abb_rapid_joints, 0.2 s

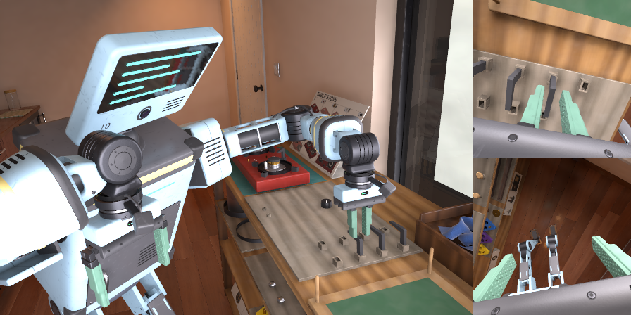R joints 138 45 -79 125 -62 102 -96, 352 -175 1110, 0 0 -100, 0 -100 0, 110. L joints -49 122 79 98 98 -86 2, 529 336 986, 6 -5 -100, -60 -80 0, 24. Torso joints 409. Base. Camera 818 -444 1479, -61 72 -33, 78 62 -8
T_ROB_R: MoveAbsJ [138.2,45.5,-78.8,125.4,-61.6,102.0,-95.5], vmax, fine, tool0;
T_ROB_R: g_MoveTo 110.0;
T_ROB_L: MoveAbsJ [-49.1,122.1,79.4,98.0,97.6,-86.2,2.5], vmax, fine, tool0;
T_ROB_L: g_MoveTo 23.6;
Set_torso [408.5];
Set_base [0.0,0.0,0.0];

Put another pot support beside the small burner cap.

T_ROB_L: MoveAbsJ [-49.2,122.1,79.3,98.0,97.5,-85.9,2.5], vmax, fine, tool0;
